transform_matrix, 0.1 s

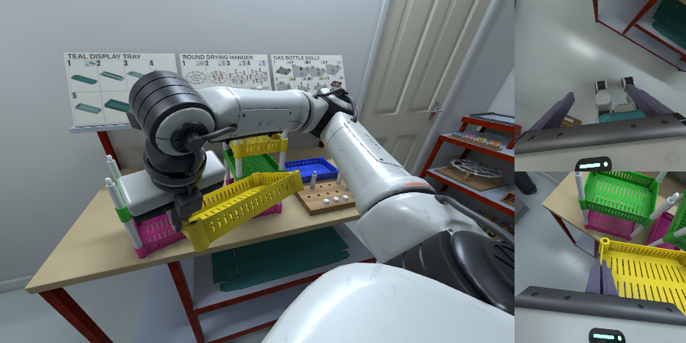R 419 -184 254, 44 -9 -89, -18 -98 1, 3. L 281 117 232, 0 0 -100, 0 -100 0, 128. Base. Head -51 30. Camera 127 -70 529, 55 -67 -50, -77 -63 0
right matrix: 0.881 -0.178 0.438 0.419 -0.156 -0.984 -0.087 -0.184 0.447 0.008 -0.895 0.254; gripper: 0.003
left matrix: 1.000 0.000 0.000 0.281 0.000 -1.000 0.001 0.117 0.000 -0.001 -1.000 0.232; gripper: 0.128
base: 0.000 0.000 0.000
head: -0.884 0.523

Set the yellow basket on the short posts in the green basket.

right matrix: 0.862 -0.144 0.486 0.448 -0.120 -0.989 -0.081 -0.146 0.492 0.012 -0.870 0.273; gripper: 0.000
left matrix: 1.000 0.000 0.000 0.281 0.000 -1.000 -0.001 0.117 0.000 0.001 -1.000 0.232
